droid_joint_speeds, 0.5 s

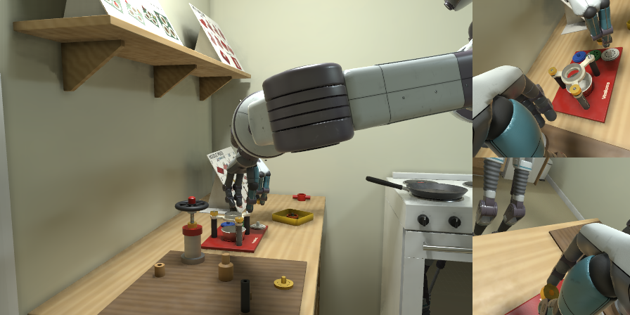R joints 97 39 -95 71 122 -87 -106, 716 -222 142, 0 -1 -100, -69 73 -1, 9, tips 23 38 153, 23 79 155, 9 56 79. L joints 95 45 -91 112 57 -54 38, 677 48 189, 0 0 -100, -80 60 0, 49, tips 21 -23 153, 30 -93 155, 6 -93 154. Torso joints 521. Base. Camera 281 1089 457, 37 -92 -12, -93 -37 -1

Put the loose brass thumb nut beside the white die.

[-0.07, 0.33, 0.01, 0.39, -0.01, 0.50, 0.58, 1.00, 0.000, 0.000, 0.000, 0.000, 0.000, 0.000, 0.000, 0.000, 0.000, 0.00, 0.00, 0.00, 0.00, 0.00, 0.00, 0.00, 0.59, 0.000, 0.000, 0.000, 0.000, 0.000, 0.000, 0.000, 0.000, 0.000, 0.000, 0.000, 0.000, 0.000]
